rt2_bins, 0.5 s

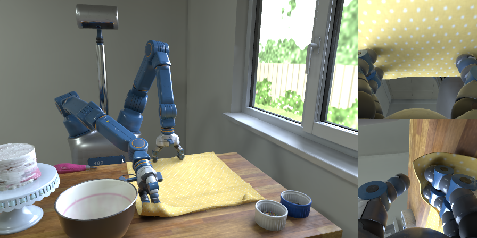R 783 142 57, 91 10 -41, -41 -4 -91, 17, tips 0 -21 117, 15 18 117, -15 19 118. L 366 282 21, 0 1 -100, 4 -100 -1, 100, tips 0 62 116, 15 -60 117, -15 -60 117. Camera 1453 34 469, -94 26 -23, 26 96 1

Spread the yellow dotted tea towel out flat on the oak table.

0 130 129 134 130 110 129 205 128 128 128 128 128 128 128 127 127 128 128 128 128 128 128 33 128 128 128 128 128 128 127 128 128
